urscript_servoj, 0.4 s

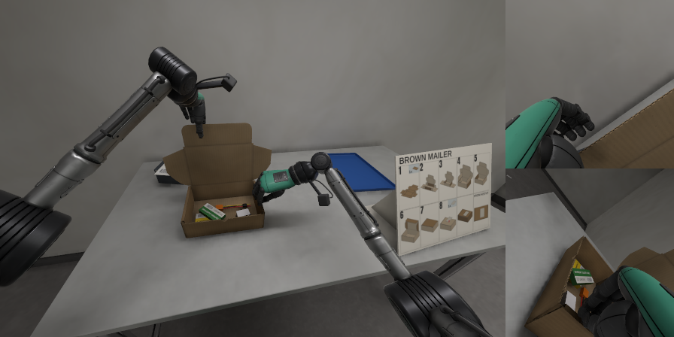R joints 38 28 -15 95 79 -83 -69, 540 -124 895, 26 26 -93, -1 96 27, 0, tips 14 47 122, 22 52 126, 4 49 124, -12 51 121, -27 53 109. L joints 85 14 -49 79 27 -86 42, 681 49 1103, 26 0 -96, -96 0 -26, 54, tips 15 -12 124, 21 -81 126, 4 -81 126, -12 -82 122, -27 -84 109. Torso joints 225. Base. Head -10 26. Camera 156 -17 1294, 81 -16 -56, -17 -98 3
servoj([0.6668, 0.4811, -0.2581, 1.6543, 1.3843, -1.4402, -1.1967]) # right
rq_move(255) # right
set_thumb([0.014, 0.047, 0.122]) # right
set_index([0.022, 0.052, 0.126]) # right
set_middle([0.004, 0.049, 0.124]) # right
set_ring([-0.012, 0.051, 0.121]) # right
set_little([-0.027, 0.053, 0.109]) # right
servoj([1.4818, 0.2468, -0.8469, 1.3783, 0.4712, -1.5058, 0.7296]) # left
rq_move(111) # left
set_thumb([0.015, -0.012, 0.124]) # left
set_index([0.021, -0.081, 0.126]) # left
set_middle([0.004, -0.081, 0.126]) # left
set_ring([-0.012, -0.082, 0.122]) # left
set_little([-0.027, -0.084, 0.109]) # left
set_torso([0.225])
set_base([0.000, 0.000, 0.0000])
set_head([-0.1762, 0.4534])

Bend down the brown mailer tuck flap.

servoj([0.6620, 0.4803, -0.2611, 1.6479, 1.3805, -1.4366, -1.2018]) # right
set_thumb([0.017, 0.057, 0.118]) # right
set_index([0.020, 0.041, 0.122]) # right
set_middle([0.005, 0.045, 0.123]) # right
set_ring([-0.012, 0.049, 0.122]) # right
set_little([-0.027, 0.051, 0.109]) # right
servoj([1.4781, 0.2448, -0.8471, 1.3715, 0.4698, -1.4966, 0.7301]) # left
set_index([0.021, -0.082, 0.126]) # left
set_base([0.000, 0.000, 0.0002])
